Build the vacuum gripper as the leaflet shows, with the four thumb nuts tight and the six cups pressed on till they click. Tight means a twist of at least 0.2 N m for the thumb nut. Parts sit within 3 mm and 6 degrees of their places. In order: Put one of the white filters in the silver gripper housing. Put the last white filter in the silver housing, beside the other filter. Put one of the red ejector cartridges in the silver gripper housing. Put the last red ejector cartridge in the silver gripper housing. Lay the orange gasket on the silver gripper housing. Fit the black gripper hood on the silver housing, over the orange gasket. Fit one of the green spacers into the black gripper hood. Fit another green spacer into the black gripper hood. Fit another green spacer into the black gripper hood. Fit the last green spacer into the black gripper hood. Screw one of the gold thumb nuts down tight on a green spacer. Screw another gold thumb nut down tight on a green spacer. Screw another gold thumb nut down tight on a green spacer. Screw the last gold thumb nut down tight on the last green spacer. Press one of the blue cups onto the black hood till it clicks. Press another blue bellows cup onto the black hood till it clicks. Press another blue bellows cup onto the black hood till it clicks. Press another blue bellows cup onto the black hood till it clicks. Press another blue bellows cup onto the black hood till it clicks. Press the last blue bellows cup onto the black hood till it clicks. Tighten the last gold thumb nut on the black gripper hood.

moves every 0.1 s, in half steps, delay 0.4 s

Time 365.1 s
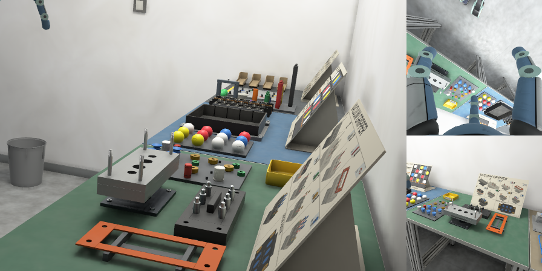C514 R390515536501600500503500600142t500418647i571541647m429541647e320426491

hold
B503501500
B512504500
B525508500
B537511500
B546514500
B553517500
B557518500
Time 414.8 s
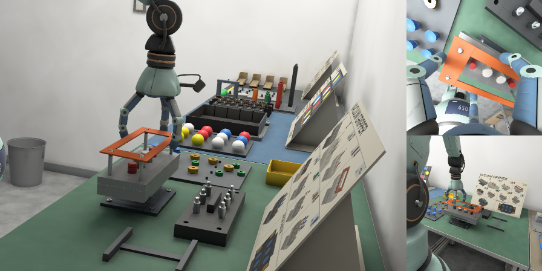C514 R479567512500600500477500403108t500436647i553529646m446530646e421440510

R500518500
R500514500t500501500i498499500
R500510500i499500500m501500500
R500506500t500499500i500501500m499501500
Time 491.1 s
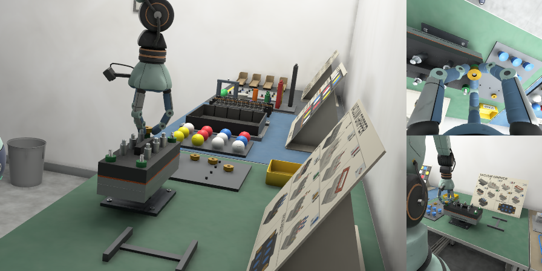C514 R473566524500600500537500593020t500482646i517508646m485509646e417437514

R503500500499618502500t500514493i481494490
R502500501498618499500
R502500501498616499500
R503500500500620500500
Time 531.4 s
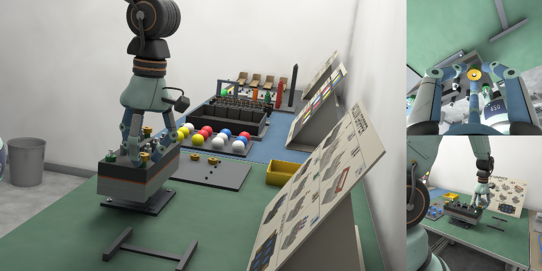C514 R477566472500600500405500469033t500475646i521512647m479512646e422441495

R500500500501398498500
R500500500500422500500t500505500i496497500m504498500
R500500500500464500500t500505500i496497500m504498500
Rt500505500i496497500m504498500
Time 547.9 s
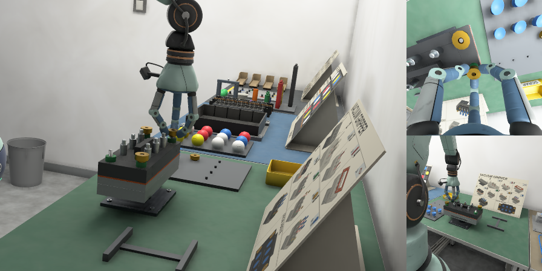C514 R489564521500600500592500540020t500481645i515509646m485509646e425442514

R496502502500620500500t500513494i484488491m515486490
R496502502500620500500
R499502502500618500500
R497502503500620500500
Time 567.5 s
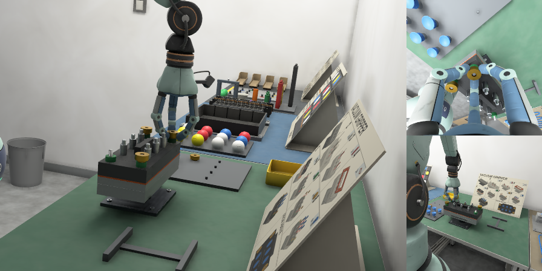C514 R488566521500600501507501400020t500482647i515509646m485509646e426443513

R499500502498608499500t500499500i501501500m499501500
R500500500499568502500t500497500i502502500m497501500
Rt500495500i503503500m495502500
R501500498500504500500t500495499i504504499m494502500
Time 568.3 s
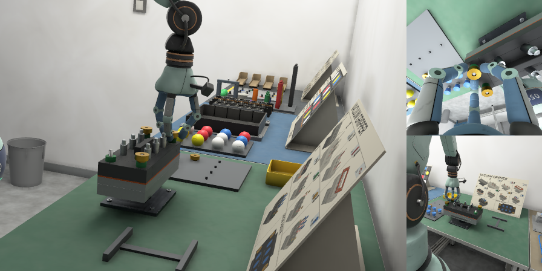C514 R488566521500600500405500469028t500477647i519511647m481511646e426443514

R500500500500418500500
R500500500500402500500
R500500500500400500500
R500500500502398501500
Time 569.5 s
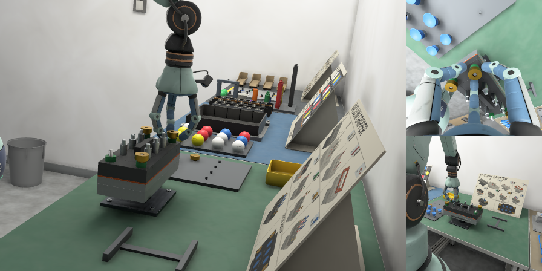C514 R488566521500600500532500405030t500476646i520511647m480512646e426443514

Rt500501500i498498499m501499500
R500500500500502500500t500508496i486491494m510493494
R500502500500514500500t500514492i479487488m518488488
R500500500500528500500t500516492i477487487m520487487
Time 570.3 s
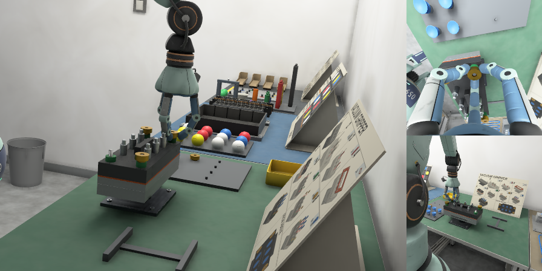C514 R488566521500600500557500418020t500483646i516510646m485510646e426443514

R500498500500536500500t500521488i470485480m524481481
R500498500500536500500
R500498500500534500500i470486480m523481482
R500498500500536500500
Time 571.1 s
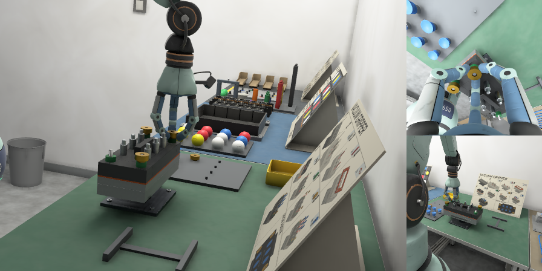C514 R488566521500600501507501400019t500483646i517508646m487511645e426443513

R500498500500526500500
R500498500500518500500
R500498500500514500500t501521488i467491480m519476482
R500498500500514500500
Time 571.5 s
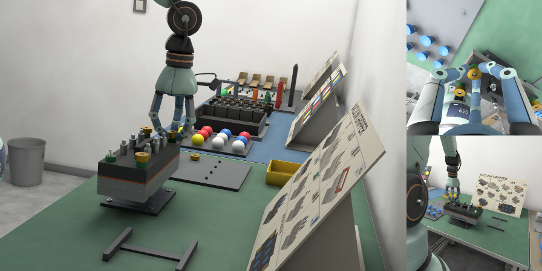C514 R488566521499600500480500402019t500483646i517507646m488512645e426443514

R500498500500514500500
R500498500500512500500t501521488i467492480m518475482
R500498500500512500500
R500498500499514502500
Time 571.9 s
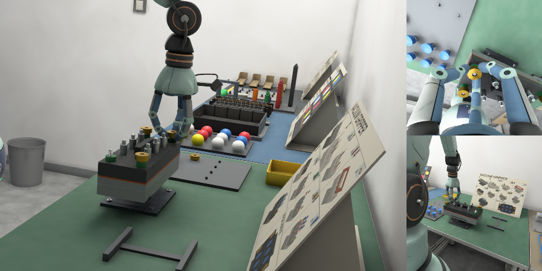C514 R488566521500600501469501405019t500483646i517507646m488512645e426443513

R500498500499514502500t501521488i466493480m517473482
R500498500500514500500
R501498498500516500500
R501498498500514500500t501522488i466493480m517472482
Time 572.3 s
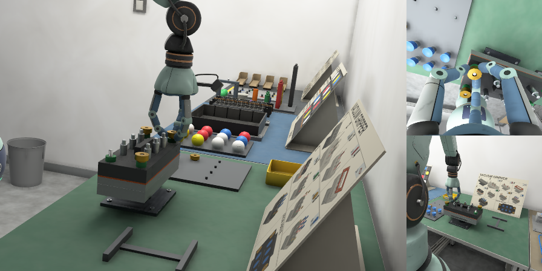C514 R488566521500600501460501408019t500483646i517507646m488512645e426443513

R500500500500496500500t501522488i466494480
Rt501522488m517472482
Rt501522488
Rt501522487i468491480
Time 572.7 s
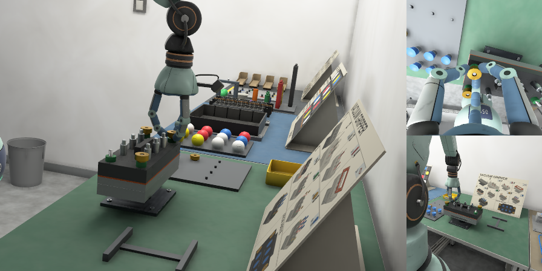C514 R488566521500600501453500412019t500482646i517507646m488512645e426443514

Rt501522487
Rt501516492i476492487m513481488
Rt500504498i493497497m506501498
Rt500498501i501500500m502510501
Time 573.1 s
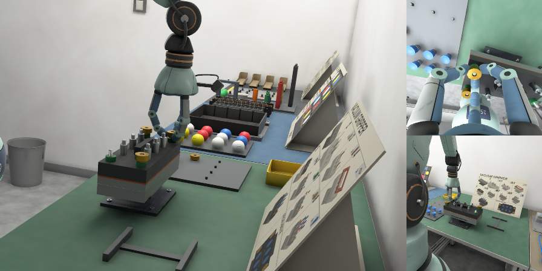C514 R488566521500600501455500411019t500482646i515510646m487510646e426443513

Rt500496500i502501500m500510501
Rt500493501i504503500m496510501
Rt500493500i505503499m494507500
Ri504502500m495504501
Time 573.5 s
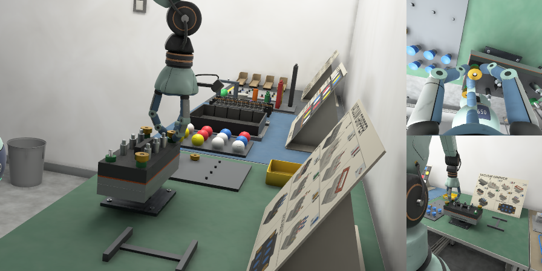C514 R488566521500600500455500411020t500483646i516511646m483501645e426443514

Rt500498500m497501501
R500498500
R500486500
R500472503500498500500t500499500i501500500m499500500
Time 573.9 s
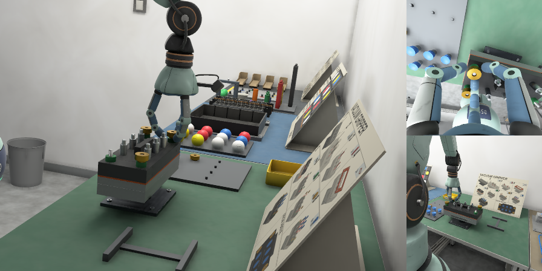C514 R488566521500600501454500411031t500476646i520513646m481512646e426443513

R504460514500490500500
R508458531500478500500
R517482560500456500500
R524508585500436500500
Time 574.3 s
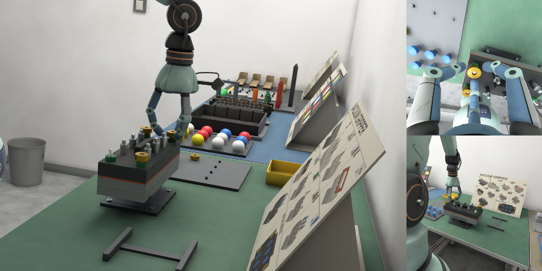C514 R488564521500600501454500411036t500474646i522514646m478513647e425443513

R528526596500428500500
R528536599500428500500
R525542596501428498500
R523546595503430500500
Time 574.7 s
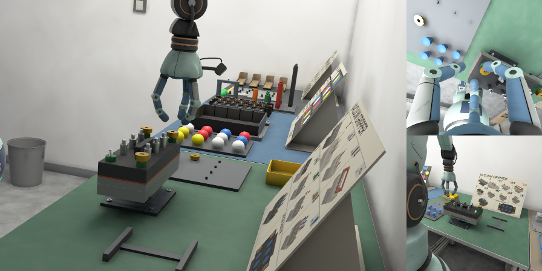C514 R491558530500600500478500402038t500473646i523514646m477514647e423441516

R524552591503432500500
R524554585501436498500
R520554574501444498500
R515550556503458500500
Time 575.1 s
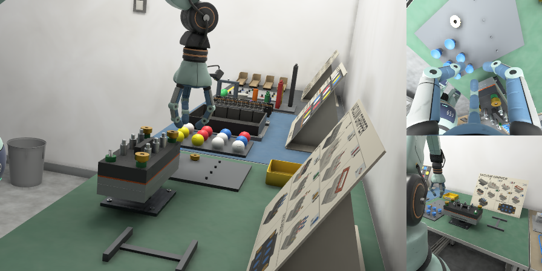C514 R497566552500600499533500406038t500473646i523513646m477514647e432449526

R511546536503472500500
R506540521501484498500
R502532510500492500500
R500522503
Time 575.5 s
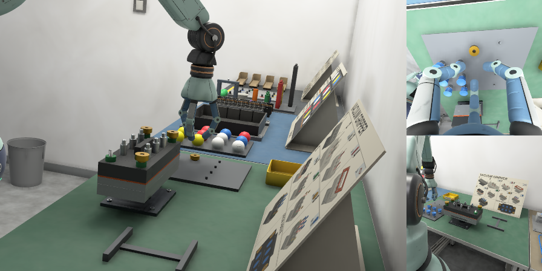C514 R501578569500600499571500430038t500473646i523513646m477514647e440461537

R500516500
hold
R500502500
hold
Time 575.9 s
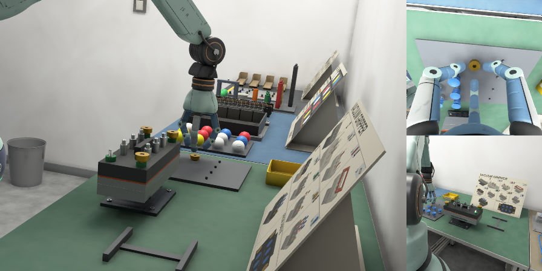C514 R502586574499600500579500438038t500473646i523513646m477514647e444468541

hold
R500502500
R498508499
R500516497t500504500i496498500m505497500
R501520498
R500520500t500504500i496498500m505497500
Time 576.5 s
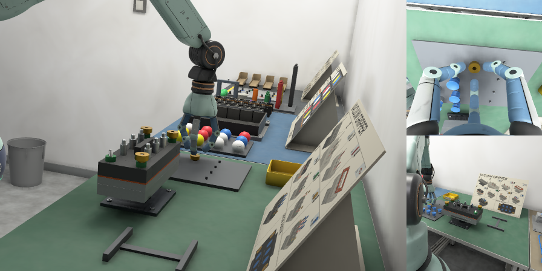C514 R502587574499600500578500438038t500473646i523514646m477514647e444470542

R500514500t500504500i496497500m505497500
R500510500t500504500i496497500m505497500
Rt500504500i496497500m505497500
Rt500504500i499500500m501499499
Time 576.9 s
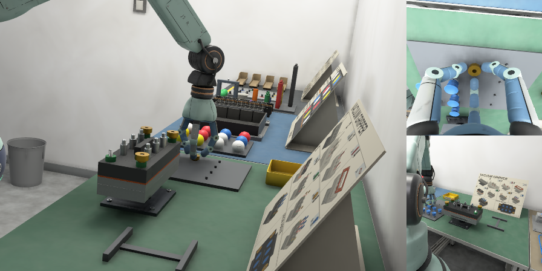C514 R502591573499600500578500438031t500476646i520512647m481511647e445471542

Rt500503499i495498498m505497497
Rt500507496i489494494m511493493
Rt500512494i484490491m517490490
Ri484490491m517490491
R500498500i485491492
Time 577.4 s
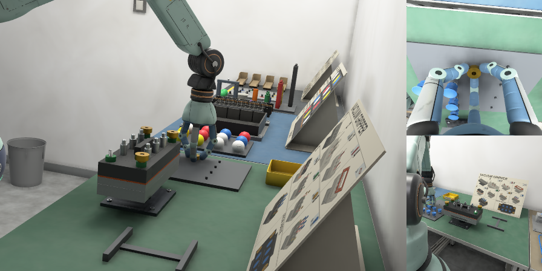C514 R502593573499600500578500438023t500480647i518510647m484509648e446472542

R498486499m515491492
R498472496500496500500
R495452485501486498500m514490492
R487438470500472500500
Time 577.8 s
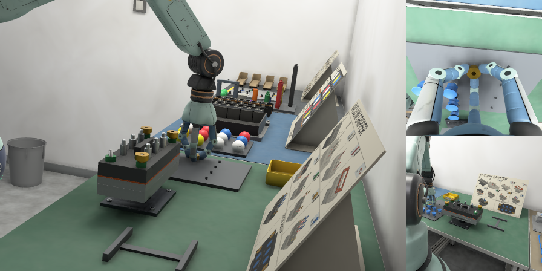C514 R502593573499600500578500438020t500481646i516509646m486509646e446473542

R480428447500452500500
R473428428500436500500
R466434417500424500500
R463442409499416502500
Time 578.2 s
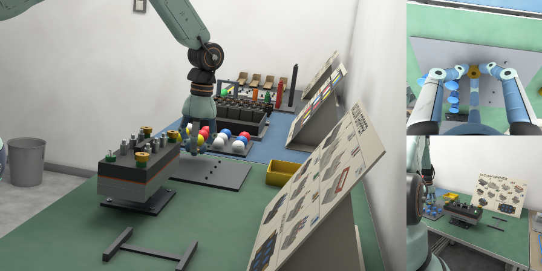C514 R502587572500600500581500442020t500481646i516509646m486509646e444468540

R463452406499414502500
R461458405499412502500
R461464405499412502500
R461466402499410502500
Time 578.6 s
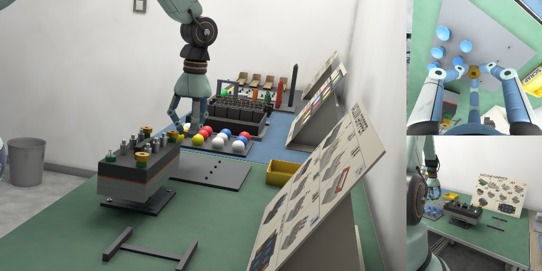C514 R496572557501600501599499484020t500481646i516509646m486508646e435453530

R459470401499410502500
R459474401499408502500
R461478402499408502500
R461482399499408502500
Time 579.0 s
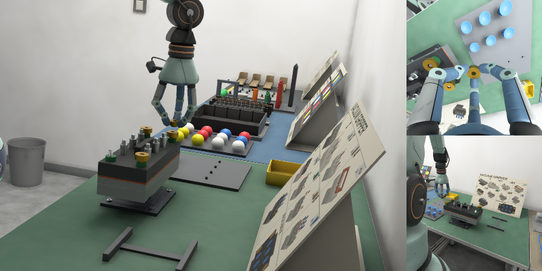C514 R487562537501600501588499548020t500481646i516509646m486508646e424442519

R461484399499408502500
R459488401499408502500
R461492402497410500500
R462498403498412499500t500513494m514489492
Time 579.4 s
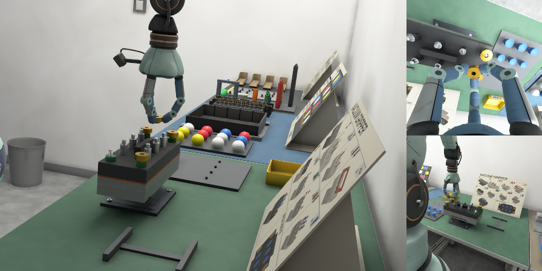C514 R478556515501600501537499593020t500481646i516509646m486508646e414435511

R466504414500422500500
R471510430499436502500
R480518447497452500500
R486524464497468500500
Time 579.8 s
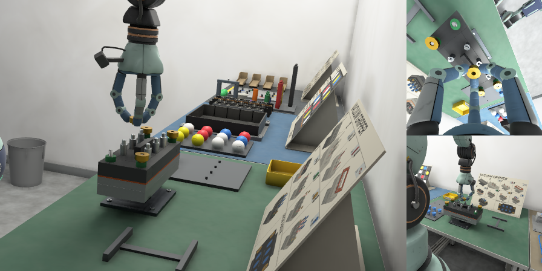C514 R471554496500600501477499597020t500481646i516509646m486508646e407432505

R492526482499482502500
R497522495
R500516500
R500508500
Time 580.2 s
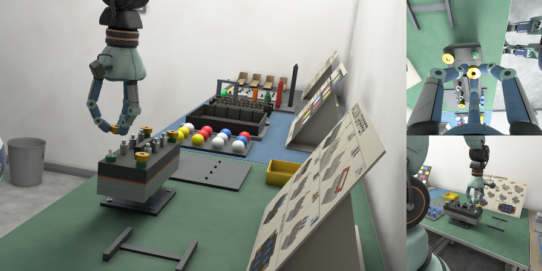C514 R464555479500600501430500572020t500481646i516509646m486508646e406432501

hold
hold
hold
R500502500
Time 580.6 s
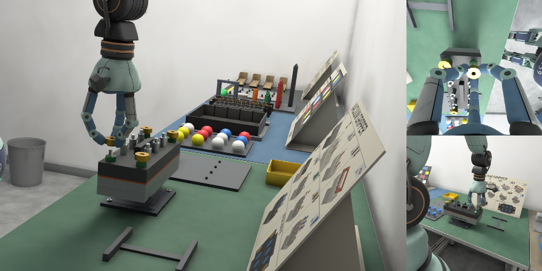C514 R462560475500600500422500563020t500481646i516509646m486508646e409434499

R500504500
R500506500
R500510500
R500512500
R500510500
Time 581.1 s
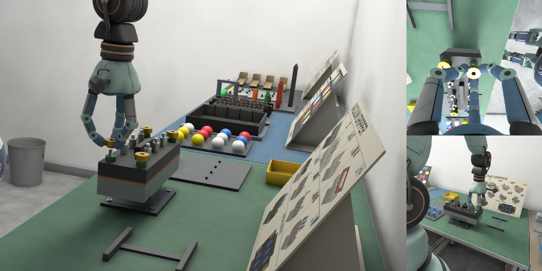C514 R462561475500600500423500563020t500481646i516509646m486508646e409434499

R500508500
R500508500
Ri487490493
hold
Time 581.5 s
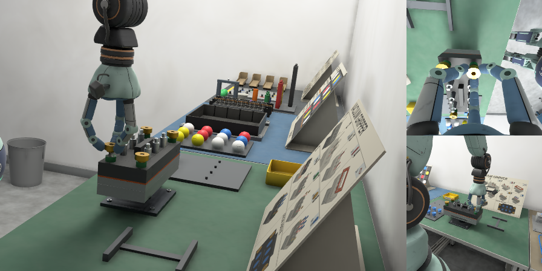C514 R462563475500600500423500563020t500481646i516509646m486508646e411435498

hold
R501502498500550500500t500514493i485489491m516489490
R501502498500600500500i484489491m517488490
R501502498499616502500i483489490
R501502498499618502500t500514493
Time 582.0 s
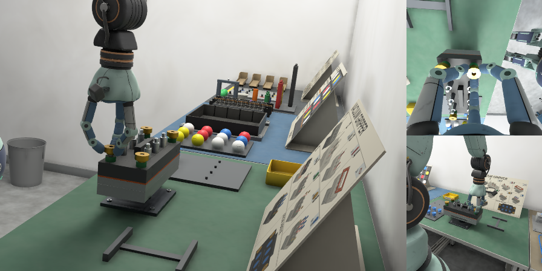C514 R462564475500600500423500563020t500481646i516509646m485508647e411435498

R501502498500618500500
R498502499500620500500
R498502499499618502500
R498502499499618502500i483490490m515486490
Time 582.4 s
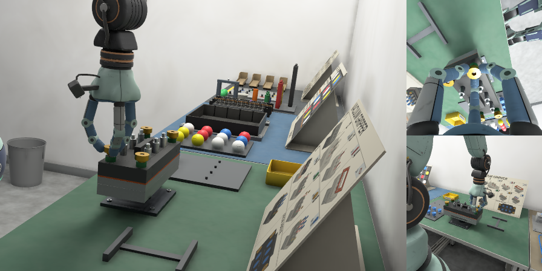C514 R462564475500600500471500596020t500481646i516509646m486509646e412435498

R497502500500620500500
R497502500500618500500
R499502502499616502500
R499502502500616503500
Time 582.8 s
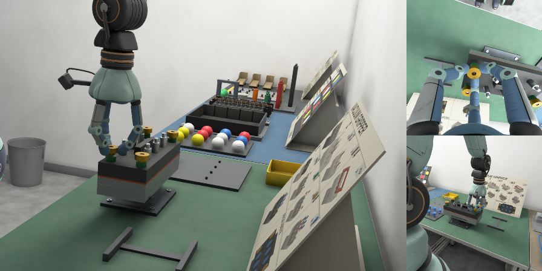C514 R463564475500600500556500583020t500481646i516508646m486509646e412435498

R499502502500620500500
R499502502500618500500
R499502502500618500500
R500502503500618500500
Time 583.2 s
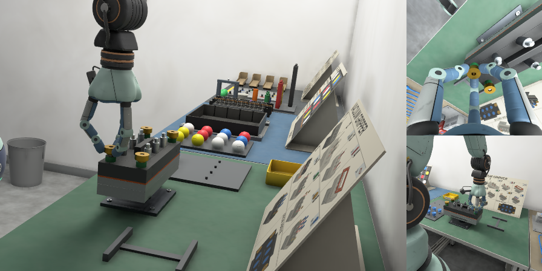C514 R463564475500600499600500507020t500481646i516509646m486508646e412435498

R500502503500616500500
R500502503500618500500
R500502503500618500500
R500502503500616500500
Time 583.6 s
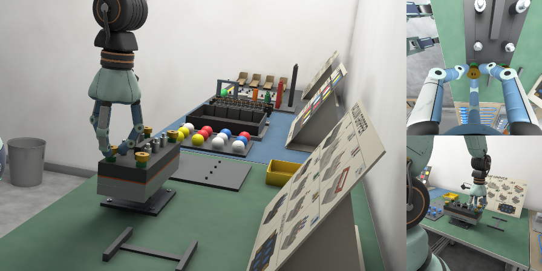C514 R462564475500600500567500426020t500481646i516509646m486508646e412435498

R503502503500618500500
R503502503500618500500
R503502503500618500500
R503502503499618502500t500511495i488491493m513490492
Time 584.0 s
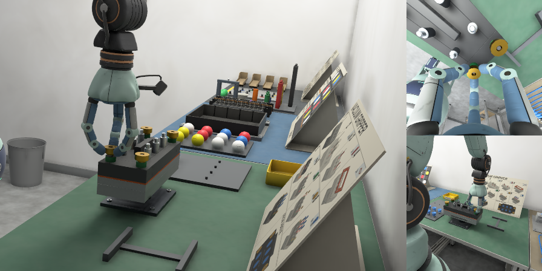C514 R462565475500600500496500400020t500481645i515509646m485508646e412435498

R504502501499618502500t500504499i496497498m504496498
R503502500498612499500t500499500i501501500m499500500
R503502500498568499500t500497500i502502500m497501500
R503504500500522500500t500495500i503502500m496501500
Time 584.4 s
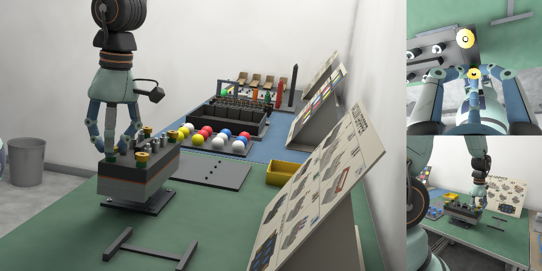C514 R462565475500600501413500450020t500481645i515509646m485508646e412435498

hold
R500500500t500499500
R499498502500492500500t500501500m498501500
R500500500500450500500t500500501i501500500m497502500
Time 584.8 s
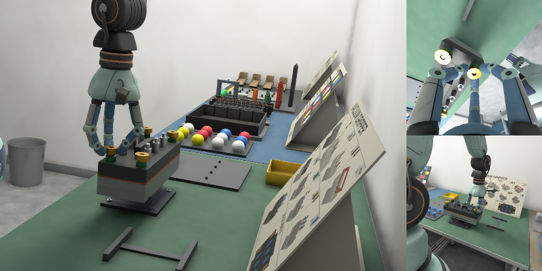C514 R462565475500600500402500519023t500480646i517510646m484510647e412435498

R500500500500406500500t500499501
R500500500500386500500i502501501
R500500500500382500500t500499500
R500500500501382498500t500499500
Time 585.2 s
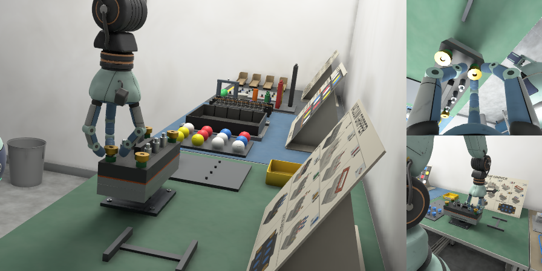C514 R462565475500600500402500521029t500477646i520512646m481511647e412435498

R500500500501382498500
R498500499500380500500
R500500500500380500500
R500500500502384501500
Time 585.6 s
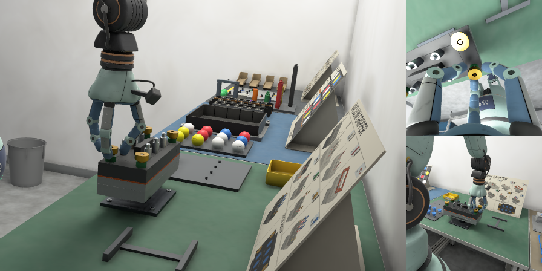C514 R462565475500600500416500445033t500476647i521512647m478513647e412435498

R500500500502382501500
R500500500501384498500
R500500500501384498500
R500500500500382500500
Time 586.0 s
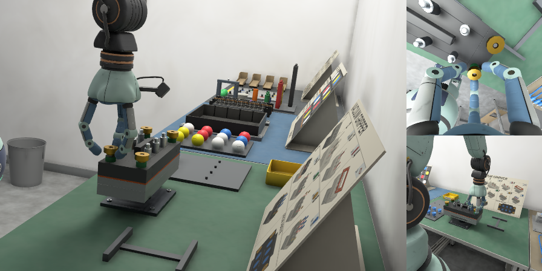C514 R462565475500600500491500400034t500475647i522513647m478513647e412435498

R500500500500380500500
R500500500500382500500
R500500500500382500500
R500500500502384501500
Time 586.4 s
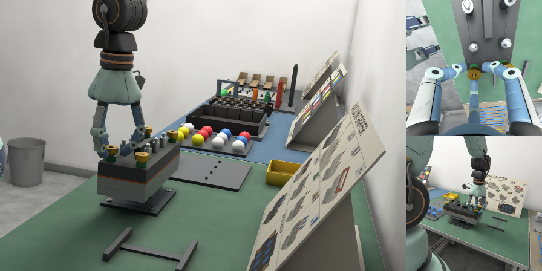C514 R462565475500600500572500430034t500475647i522513647m478513647e412435498

R499502502502384501500
R500502500500380500500i502499500
R500500500500380500500i501500500
R500500500501382498500
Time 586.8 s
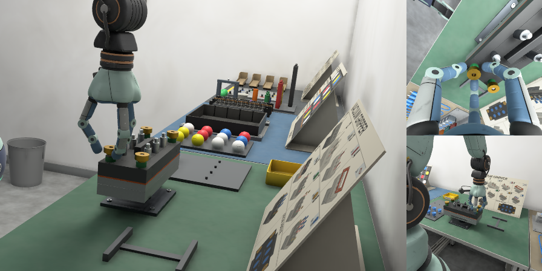C514 R463565475500600500599500514033t500475647i520514647m478513647e412435498

R500500500501384498500
R500500500500384500500
R500500500500382500500t500505500i495497500m505497500
R500500500500382500500
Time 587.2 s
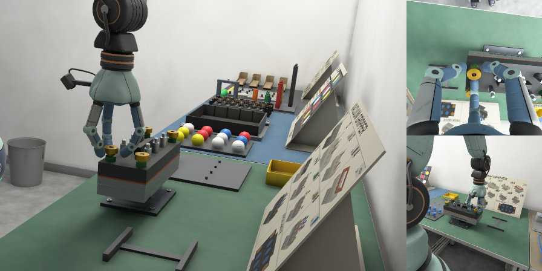C514 R462565475500600500560500580034t500475647i522512647m478513647e412435498

R500500500500388500500t500505500i495497500m505497500
R500500500501432498500t500505500i495497500m505497500
R500500500501478498500t500501500i499499500m505497500
Rt500501499i498498499m501499499
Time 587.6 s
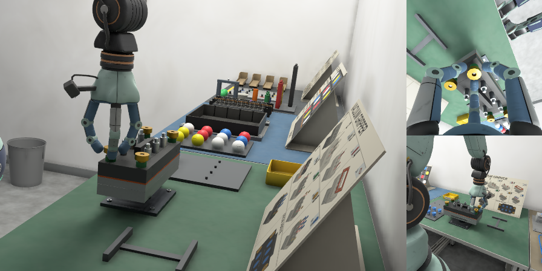C514 R462565475500600500476500597034t500475647i522513647m478513647e412435498

Rt500507497i491494495m508495495
R500500500500508500500t500512495i485491492m514492492
R500500500499550502500t500513495i485491492
R500500500499594502500
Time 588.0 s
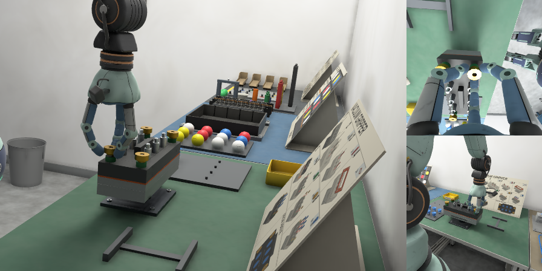C514 R462565475500600500422500563023t500480647i517510648m484510647e412435498

R500500500500614500500t500512495i484492492m514491492
R500498500500618500500t500513494i482492491m516489491
R500498500499618502500t500515493i480491489m518488489
R502500501499618502500t500515492i479491488
